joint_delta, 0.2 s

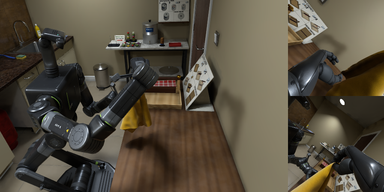R joints 99 40 -51 72 145 -85 -46, 460 -129 442, -10 61 -79, -13 77 62, 0, tips 15 44 122, 23 54 124, 6 54 124, -10 43 56, -22 42 51. L joints 10 7 -29 129 -4 -36 101, 462 -16 198, 44 -90 5, -89 -44 -8, 41, tips 15 -19 124, 24 -75 125, 6 -75 125, -10 -40 67, -21 -39 60. Torso joints 252. Base. Camera 519 -928 833, -3 84 -54, 100 0 -4

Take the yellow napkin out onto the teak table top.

R501500500500500500501500t501507498i499497499m499496499r500499500l501499501 L492468490498443493510498t500499500i500501500m500500500r500500499l501500500 B500500500
